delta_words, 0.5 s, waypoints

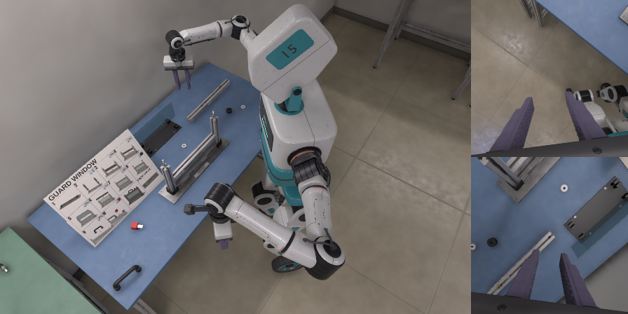R -256 1104 1181, 1 100 0, -100 1 -3, 36. L -51 1013 400, -1 100 0, -16 0 99, 56. Base. Camera 2116, -1 82 57, 100 1 0

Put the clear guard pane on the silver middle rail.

R right 0 tipaway 0 L right 0 tipaway 0 B500500632
